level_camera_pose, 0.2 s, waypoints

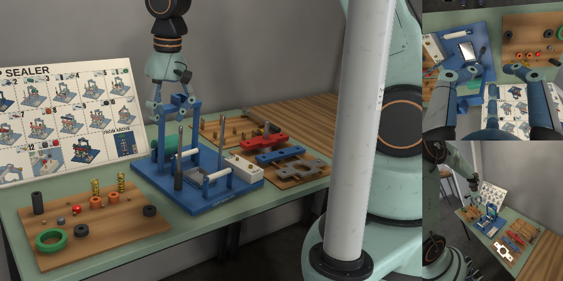R -78 343 846, 1 100 0, -100 1 -2, 42, tips 0 -29 147, 25 15 147, -25 14 147. Base. Camera 571, 3 43 90, 100 -7 0
R481586461501600500400501498042t500500500i500500500m500500500 B500500500

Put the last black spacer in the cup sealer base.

R472586457501600500400501501042i501500500m499500500
